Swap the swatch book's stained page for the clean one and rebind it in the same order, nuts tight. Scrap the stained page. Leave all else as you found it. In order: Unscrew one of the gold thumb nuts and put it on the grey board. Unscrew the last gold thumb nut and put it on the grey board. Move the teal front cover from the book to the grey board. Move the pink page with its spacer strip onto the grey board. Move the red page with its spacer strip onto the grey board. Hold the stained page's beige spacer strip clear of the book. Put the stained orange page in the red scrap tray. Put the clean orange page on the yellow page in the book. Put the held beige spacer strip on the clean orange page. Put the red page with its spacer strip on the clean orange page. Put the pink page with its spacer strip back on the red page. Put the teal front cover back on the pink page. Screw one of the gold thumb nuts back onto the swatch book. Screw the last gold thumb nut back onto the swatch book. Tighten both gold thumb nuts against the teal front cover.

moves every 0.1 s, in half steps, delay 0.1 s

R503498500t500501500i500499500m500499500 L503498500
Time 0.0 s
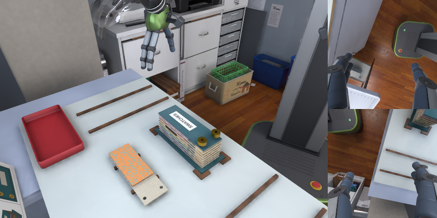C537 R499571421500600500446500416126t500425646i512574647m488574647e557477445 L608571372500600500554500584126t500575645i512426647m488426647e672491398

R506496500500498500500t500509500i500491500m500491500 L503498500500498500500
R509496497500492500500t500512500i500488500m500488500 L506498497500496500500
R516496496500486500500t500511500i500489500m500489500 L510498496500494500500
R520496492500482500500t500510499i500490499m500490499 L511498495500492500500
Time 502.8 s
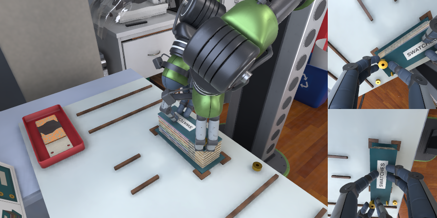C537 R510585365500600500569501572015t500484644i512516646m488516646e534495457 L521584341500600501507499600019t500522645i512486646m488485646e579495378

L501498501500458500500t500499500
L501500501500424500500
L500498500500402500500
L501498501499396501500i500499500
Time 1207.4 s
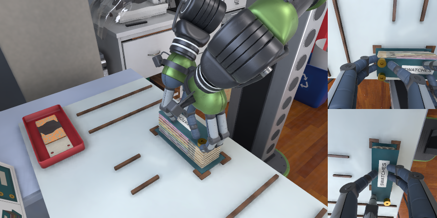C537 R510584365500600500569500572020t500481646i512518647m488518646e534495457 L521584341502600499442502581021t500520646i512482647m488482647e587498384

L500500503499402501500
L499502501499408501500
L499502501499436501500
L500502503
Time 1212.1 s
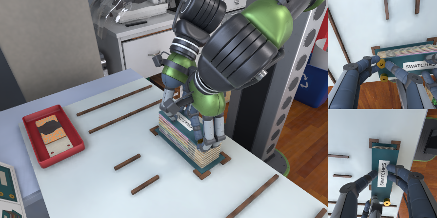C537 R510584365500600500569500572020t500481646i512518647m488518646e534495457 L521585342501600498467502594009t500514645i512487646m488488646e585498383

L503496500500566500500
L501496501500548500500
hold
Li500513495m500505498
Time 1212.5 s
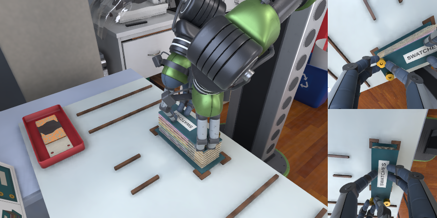C537 R510584365500600500569500572020t500481646i512518647m488518646e534495457 L521585341500600498500502600010t500514645i512485646m488489645e581496380

hold
hold
hold
Lt500483493i500517493m500508497
Lt500482492i500518492m500509496
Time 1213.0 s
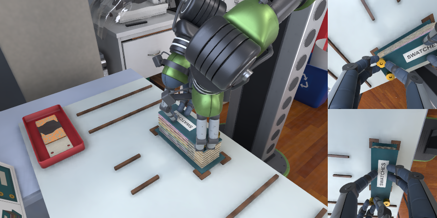C537 R510584365500600500569500572020t500481646i512518647m488518646e534495457 L521585341500600498501502600009t500514645i512485646m488490645e580496379

Li500519492
hold
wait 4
L500498500500504500500
L501498501500518500500
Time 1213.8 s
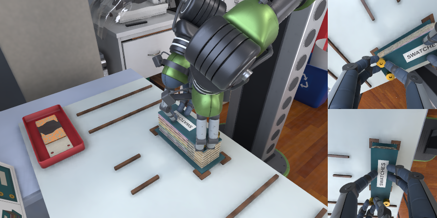C537 R510584365500600500569500572020t500481646i512518647m488518646e534495457 L521585341500600498501502600008t500513645i512485646m488491645e580496379

L501498501500534500500
L500498503500544500500
L499498501500548500500i500520491m500506498
L500498503500550500500
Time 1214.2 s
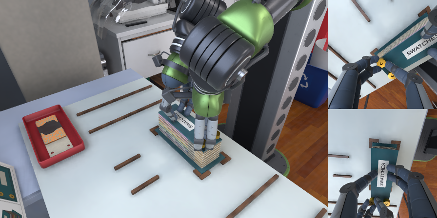C537 R510584365500600500569500572020t500481646i512518647m488518646e534495457 L521585341499600499517501598007t500513645i512485647m488492644e578495378

L500498503500548500500
L500498503500534500500
Li500521490m500502499
hold
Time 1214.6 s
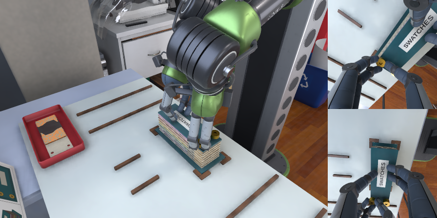C537 R510584365500600500569500572020t500481646i512518647m488518646e534495457 L522585341499600499543501590006t500512644i512484647m488494644e576494377

hold
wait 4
Li500523490m500501500
hold
hold
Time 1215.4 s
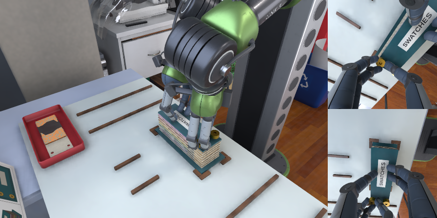C537 R510584365500600500569500572020t500481646i512518647m488518646e534495457 L522585341499600499545501589006t500512644i512484647m488494644e575494377

hold
hold
hold
hold
Li500523489m500499500
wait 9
Lm500498501
hold
hold
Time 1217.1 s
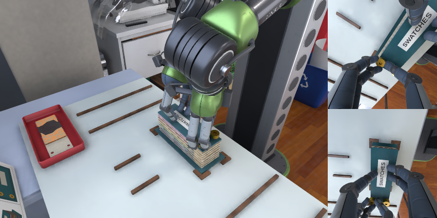C537 R510584365500600500569500572020t500481646i512518647m488518646e534495457 L522585341499600499545501589006t500512644i512484647m488494644e575494377

hold
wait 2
Lt500488494i500518492
Lt500496498i500506498m500499500
Lt500501500i500499500
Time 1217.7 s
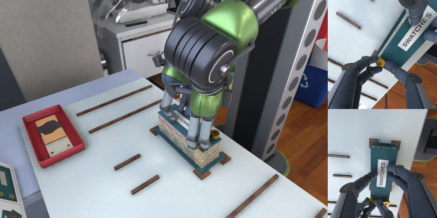C537 R510584365500600500569500572020t500481646i512518647m488518646e534495457 L522585341499600499545501589003t500510643i512486646m488494644e575494377

Lt500504501i500495501m500498500
Lt500505501i500494501m500496500
Lt500505500i500494500m500494500
Lt500506501i500497500m500488502
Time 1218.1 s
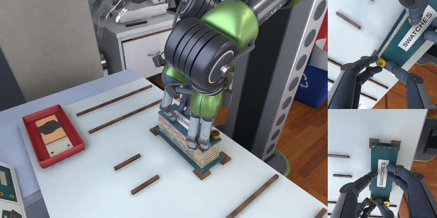C537 R510584365500600500569500572020t500481646i512518647m488518646e534495457 L522585341499600499545501589010t500515644i512482647m488493643e575494377

Li500499500m500485503
Lt500503501m500488503
L501496501m500496501
L501494501
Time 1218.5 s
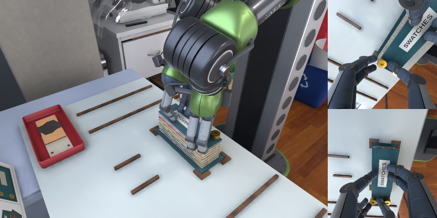C537 R510584365500600500569500572020t500481646i512518647m488518646e534495457 L521585341499600499545501589023t500520645i512480646m488479646e575494377

Lt500501500m500501500
hold
hold
L501496504499484499500t500502500i500499500m500499500
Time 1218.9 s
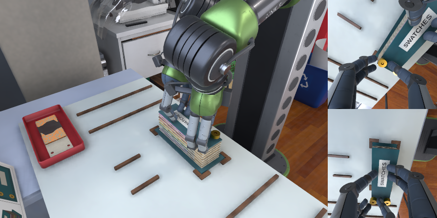C537 R510584365500600500569500572020t500481646i512518647m488518646e534495457 L521584341499600499545501589024t500521645i512480646m488480646e575494377

L501496504499470499500
L503496506500460500500
L501496504499456501500
L501498504499456501500
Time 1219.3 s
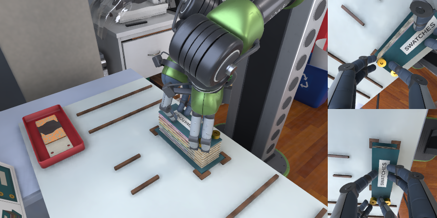C537 R510584365500600500569500572020t500481646i512518647m488518646e534495457 L521584342500600499529501596026t500523645i512479647m488479646e577495378

L501498504500456500500
L501498504500456500500
L500498503500456500500
L500498503500456500500
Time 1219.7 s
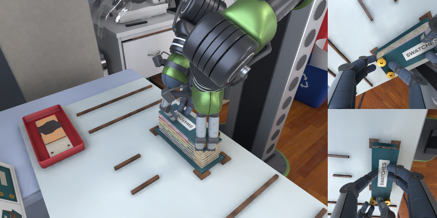C537 R510584365500600500569500572020t500481646i512518647m488518646e534495457 L521584342500600498502502600027t500523645i512479647m488479646e580496380

L501498501499456501500
L501498501499456501500
L501500504499456501500
L501498504501458501500
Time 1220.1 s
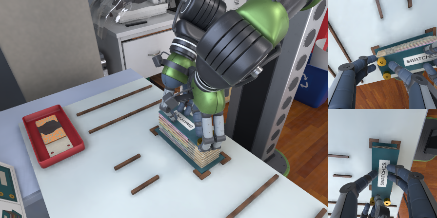C537 R510584365500600500569500572020t500481646i512518647m488518646e534495457 L522584342501600498475502597027t500523645i512479647m488479646e584497382

L501498504500458500500
L503498503500456500500
L500498503499456501500
L500500503499456501500
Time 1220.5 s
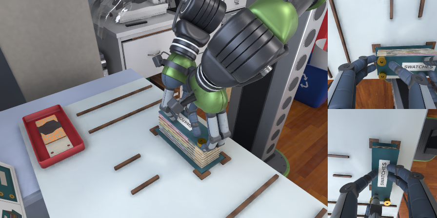C537 R510584365500600500569500572020t500481646i512518647m488518646e534495457 L522584342501600499450502586027t500523645i512479647m488479646e587499385

L500498503499456501500
L503498503500456500500
L503500503500460500500
L500502503500472500500
